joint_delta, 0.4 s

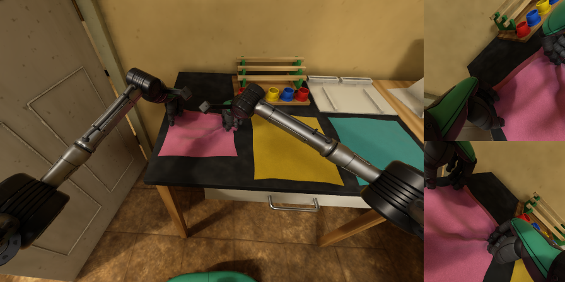R joints 55 29 -57 92 26 -71 47, 594 -89 816, 2 0 -100, 100 8 2, 0, tips 19 39 123, 24 52 125, 2 49 126, -13 47 122, -28 49 109. L joints 54 19 -41 77 32 -67 15, 645 90 830, 0 0 -100, -95 32 0, 35, tips 11 -9 126, 21 -59 126, 4 -60 125, -13 -60 121, -28 -62 110. Torso joints 233. Base. Head -3 42. Camera 141 -5 1280, 64 -4 -76, -5 -100 1

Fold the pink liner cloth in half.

R498498498496501503499500t500524489i496485493m503490495l500500500 L501499500498501500499516t497516498i500500500m500500500r500500500l500501500
